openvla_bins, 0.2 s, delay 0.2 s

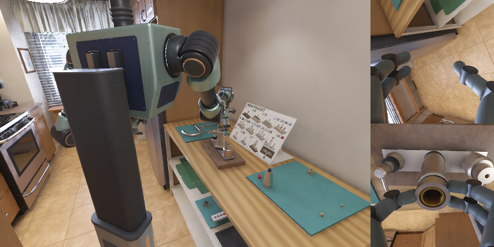R 228 37 1134, -4 93 37, 29 37 -88, 35, tips 0 -27 129, 12 25 131, -12 25 130. L -292 30 1222, 21 41 89, -19 91 -37, 60, tips 0 39 145, 12 -38 147, -12 -38 146. Base. Camera 1498, -5 -93 -37

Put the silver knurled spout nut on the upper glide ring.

128 128 128 128 129 129 58 128 124 129 128 132 129 128 132 130 128 128 128 128 128 128 122 128 128 128 128 128 128 128 128 128 128 128 128
